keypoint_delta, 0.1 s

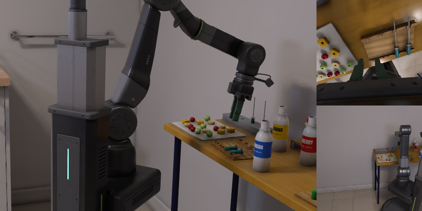R 282 429 1761, -20 98 -5, 12 -2 -99, 26. Base. Camera 1352, 1 22 98, 100 -4 0

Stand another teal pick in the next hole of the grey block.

R520515467468493490474492491 B500500500
